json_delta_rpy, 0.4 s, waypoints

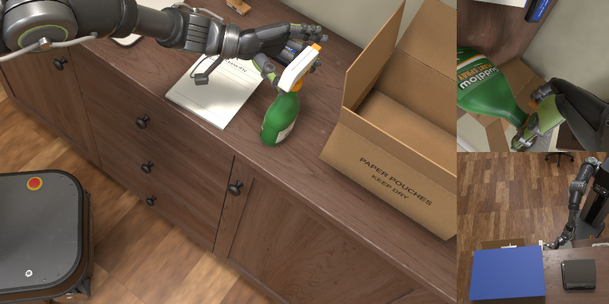R 726 -48 166, 63 -77 -7, 77 64 -7, 75, tips 16 -9 112, 24 80 114, 5 84 116, -16 124 97, -36 109 82. Camera 447 -567 805, 16 49 -86, 98 -15 10

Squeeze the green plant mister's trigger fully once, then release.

{"arm": {"position": {"x": 0.3, "y": 0.4, "z": 0.4}, "grip": 0.93, "thumb": {"thumb_x": 1.6, "thumb_y": 12.7, "thumb_z": 1.3}, "index": {"index_x": 0.5, "index_y": 10.6, "index_z": -1.3}, "middle": {"middle_x": 1.2, "middle_y": 17.8, "middle_z": -2.3}, "ring": {"ring_x": 0.1, "ring_y": 0.1, "ring_z": 0.1}, "little": {"little_x": -0.2, "little_y": 0.4, "little_z": -0.5}}}
